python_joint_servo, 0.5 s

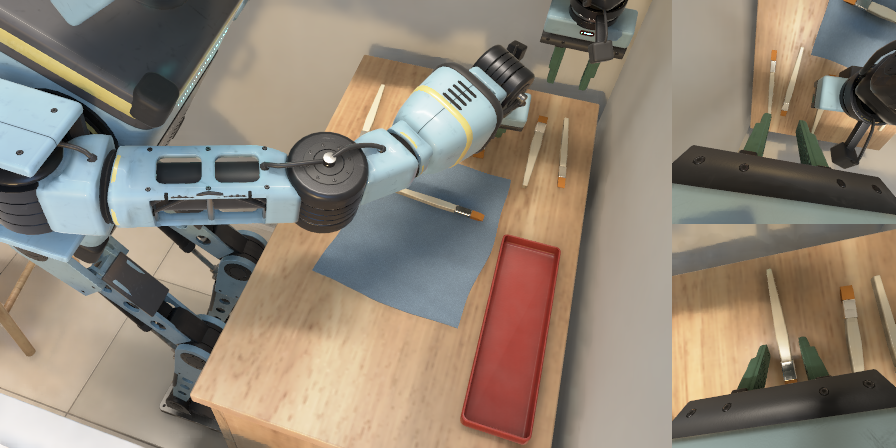R joints 112 -15 -83 45 93 -67 -34, 561 213 20, -1 47 -88, 100 2 0, 41. L joints 129 15 -82 49 -98 107 -63, 663 198 163, 1 14 -99, -100 8 0, 36. Torso joints 363. Base. Camera 537 -609 771, -17 58 -79, 96 27 -1
right.servo_j([1.957, -0.266, -1.444, 0.788, 1.629, -1.173, -0.595])
right.gripper.move(0.041)
left.servo_j([2.251, 0.267, -1.430, 0.850, -1.707, 1.872, -1.097])
left.gripper.move(0.036)
torso.move(0.363)
base.move(0.000, 0.000, 0.000)

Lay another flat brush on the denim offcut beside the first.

right.servo_j([1.949, -0.268, -1.445, 0.781, 1.626, -1.168, -0.602])
